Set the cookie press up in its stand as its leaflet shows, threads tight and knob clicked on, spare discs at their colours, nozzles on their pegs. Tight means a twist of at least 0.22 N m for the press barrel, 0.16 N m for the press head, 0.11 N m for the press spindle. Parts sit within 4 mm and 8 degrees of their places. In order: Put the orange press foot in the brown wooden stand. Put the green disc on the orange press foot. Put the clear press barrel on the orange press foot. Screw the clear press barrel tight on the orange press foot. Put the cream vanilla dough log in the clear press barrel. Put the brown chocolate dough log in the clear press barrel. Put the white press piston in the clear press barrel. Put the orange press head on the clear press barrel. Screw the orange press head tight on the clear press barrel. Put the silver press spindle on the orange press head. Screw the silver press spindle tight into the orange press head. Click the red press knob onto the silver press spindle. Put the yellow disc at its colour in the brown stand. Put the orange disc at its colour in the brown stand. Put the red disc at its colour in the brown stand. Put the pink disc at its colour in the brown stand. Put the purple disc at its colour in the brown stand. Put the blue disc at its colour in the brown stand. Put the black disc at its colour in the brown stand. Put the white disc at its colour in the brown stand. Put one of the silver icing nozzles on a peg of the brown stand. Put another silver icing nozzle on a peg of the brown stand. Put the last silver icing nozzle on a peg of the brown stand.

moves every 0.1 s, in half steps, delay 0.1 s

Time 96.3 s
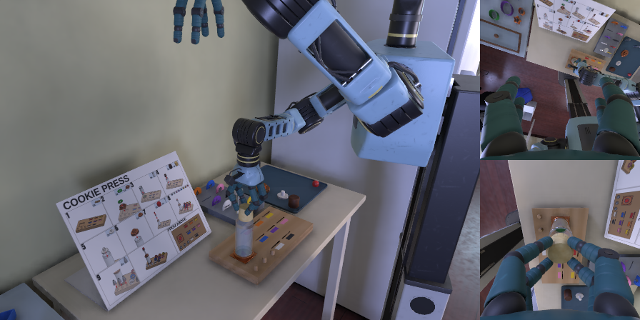C525 R504634469500600499420500560020t519482631i519519630m481519631r481481630e552585530 L476516445501600501533499594112t519566631i519434631m481434631r481566631e513497387

R499532498i501489496m501488496r501512496
R501532502i501489496m501488496r501512496
R502530503i501489496m501488496r501512496
R504522502i501489496m501488496r501512496
R504512502i501489496m501488496r501512496
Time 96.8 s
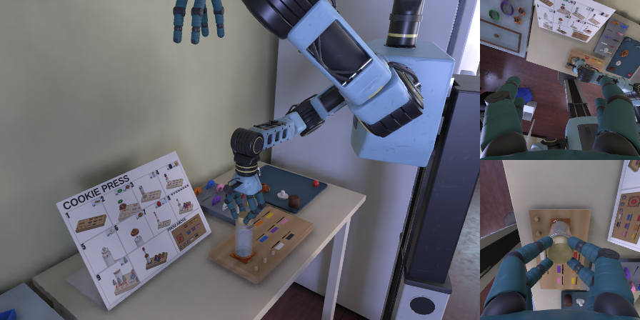C525 R503641469500600499420501560020t519482631i519519630m481519631r481481630e553587529 L476516445501600501533499594112t519566631i519434631m481434631r481566631e513497387

R504504502i501489496m501488496r501512496
Ri501489496m502488496r502512496
Ri502489496m502488496r502512496
Ri502489496m502488496r502512496
Ri502489496m502488496r502512496
Rt499506498i501490497m501490497r501510497
Rt500502499i501496499m501496499r501504499
Rt500499500i500501500m500501500r500499500
Rt500497500i500503500m500503500r500497500
Rt500495500i500505500m500505500r500495500
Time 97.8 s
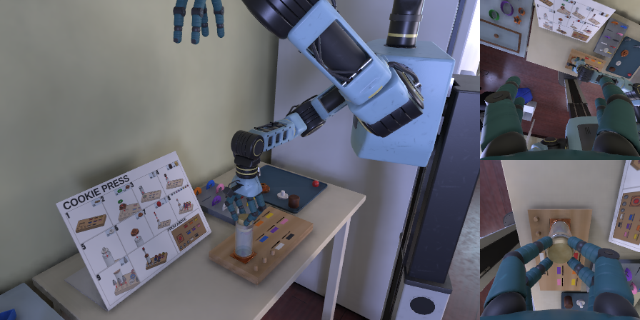C525 R503642469500600499420500560022t519481631i519519630m481520631r481480631e553587529 L476516445501600501533499594112t519566631i519434631m481434631r481566631e513497387

Rt500488500i500512500m500511500r500489500
Rt499488500m500510500r500489500
Rt499492500i500507500m500507500r500493500
Rt500498500
hold
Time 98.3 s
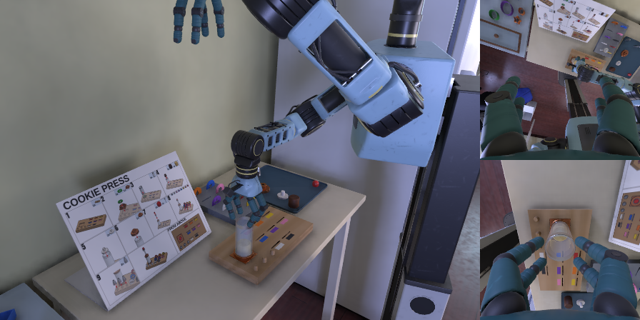C525 R503642469500600499420500560046t519469631i519530631m481530631r481469631e553587529 L476516445501600501533499594112t519566631i519434631m481434631r481566631e513497387

hold
R504484507
R510466515e496490519
R522460536e504492540
R537470555e520498558
R550486580e539504577
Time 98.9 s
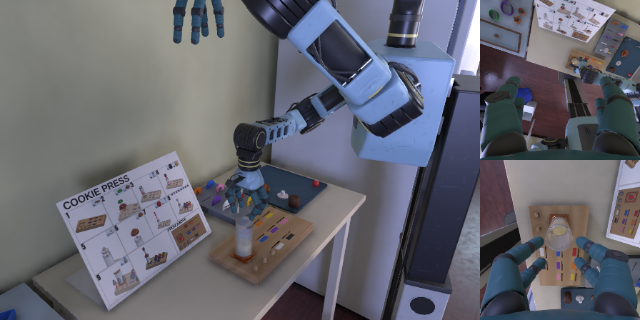C525 R505637473500600499420500560045t519469631i519531631m481531631r481469631e553586532 L476516445501600501533499594112t519566631i519434631m481434631r481566631e513497387

R559498595e554504586
R563506604e566500593
R566512610
R567518611
R570520612
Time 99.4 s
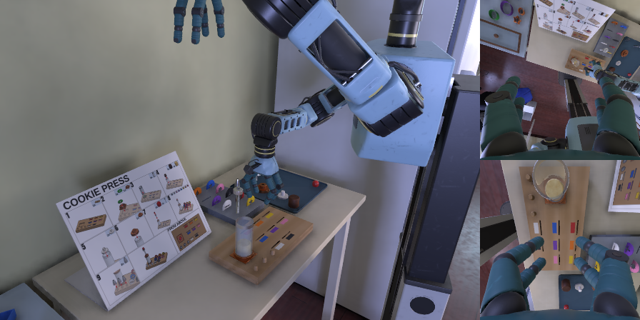C525 R517637494499600499420500560045t519469631i519531631m481531631r481469631e566587551 L476516445501600501533499594112t519566631i519434631m481434631r481566631e513497387

R569522610
R570524607
R570528607
R570530607
R569534606
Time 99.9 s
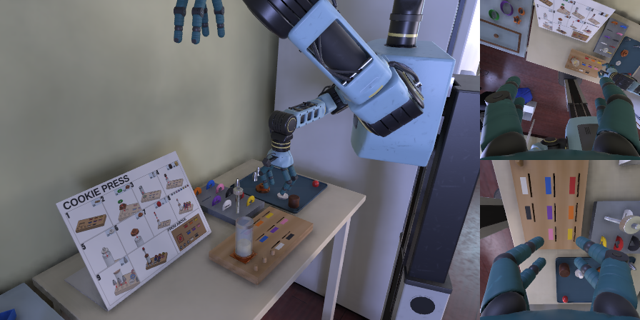C525 R532643518499600499420500560045t519469631i519531631m481531631r481469631e586581570 L476516445501600501533499594112t519566631i519434631m481434631r481566631e513497387

R565536603e577436544
R562538598e567438536
R559542595e559442527
R555544584
R546544570
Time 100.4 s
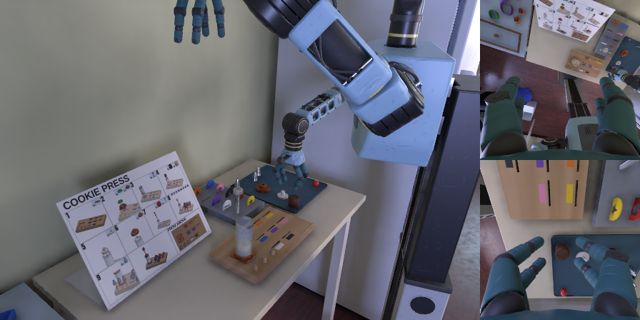C525 R546652540500600499420500560045t519469631i519531631m481531631r481469631e604567579 L476516445501600501533499594112t519566631i519434631m481434631r481566631e513497387

R535544551
R523540537
R514528522
R507514512
hold
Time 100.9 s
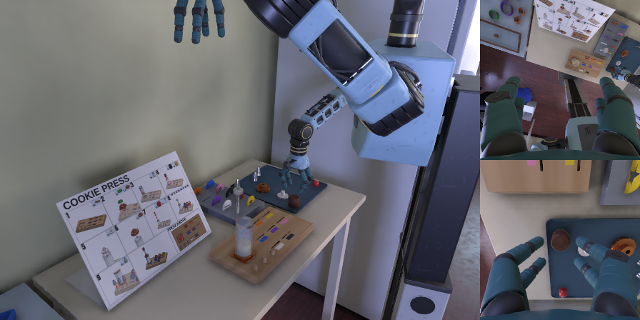C525 R552660550500600499420501560045t519469631i519531631m481531631r481469631e609563580 L476516445501600501533499594112t519566631i519434631m481434631r481566631e512497387

hold
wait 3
R500500496
hold
R500498496
hold
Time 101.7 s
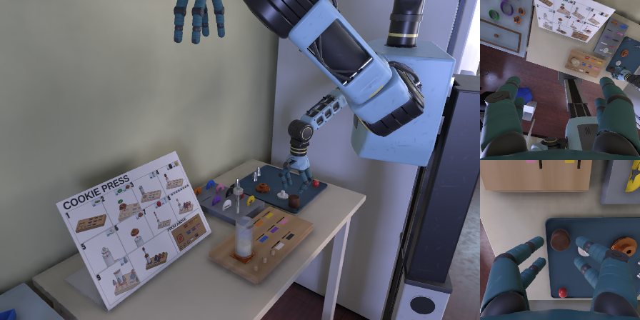C525 R551661551500600499420500560045t519469631i519531631m481531631r481469631e609563580 L476516445501600501533499594112t519566631i519434631m481434631r481566631e512497387

hold
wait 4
R503520501t500499500i500501500m500501500r500499500
R503538505
R506550506
R506548506
